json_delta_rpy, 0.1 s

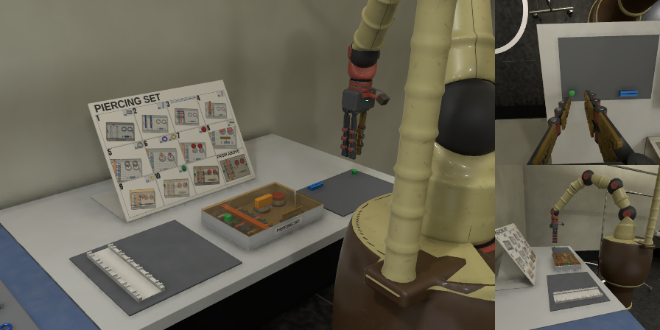R 582 -336 82, 0 1 -100, -15 99 1, 30. Base. Camera -428 726 605, 77 -52 -37, -56 -83 2

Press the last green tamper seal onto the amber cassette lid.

{"arm": {"position": {"x": 1.2, "y": -5.1, "z": -5.7}}}
